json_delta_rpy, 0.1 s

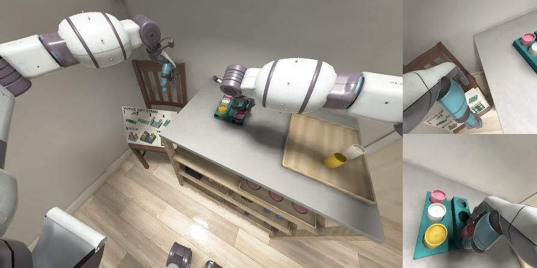R 758 38 899, 0 0 -100, 83 -55 0, 36, tips 21 30 153, 30 86 154, 6 87 154. L 735 422 967, -37 -12 -92, -92 -12 38, 68, tips 22 2 154, 22 -118 154, 9 -54 93. Base. Head 22 52. Camera 209 28 1375, 57 23 -79, 38 -93 0

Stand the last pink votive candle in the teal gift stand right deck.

{"right": {"position": {"x": 0.0, "y": 0.0, "z": -0.3}, "grip": 0.18, "thumb": {"thumb_x": -0.9, "thumb_y": -2.2, "thumb_z": 1.3}, "index": {"index_x": 0.2, "index_y": 1.9, "index_z": 0.3}, "middle": {"middle_x": -0.1, "middle_y": 1.1, "middle_z": 0.1}}}
